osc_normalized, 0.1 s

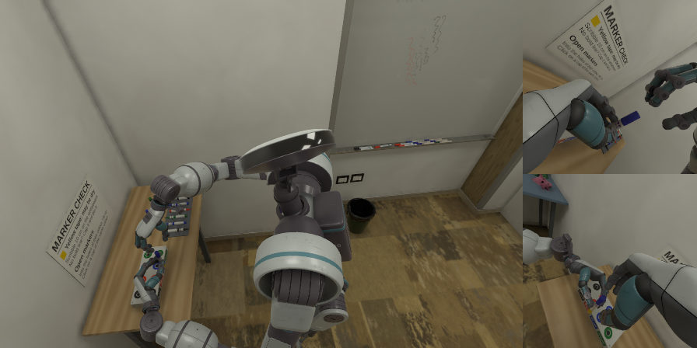R 598 -19 1085, 0 0 -100, 69 72 0, 44, tips 21 26 153, 34 90 155, 9 90 154. L 621 7 969, -23 -97 0, -97 23 0, 10, tips 22 -41 153, 35 -71 155, 9 -72 154. Base. Camera 60 560 2056, 11 -71 -69, -99 -11 -5

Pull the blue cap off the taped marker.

[0.023, 0.030, -0.075, -0.012, -0.018, 0.000, 0.37, 0.000, 0.016, 0.000, 0.000, -0.016, 0.000, 0.000, -0.016, 0.000, 0.000, 0.000, 0.000, 0.000, 0.000, 0.000, 1.00, 0.000, 0.000, 0.000, 0.000, 0.000, 0.000, 0.000, 0.000, 0.000, 0.000, 0.000, 0.000]
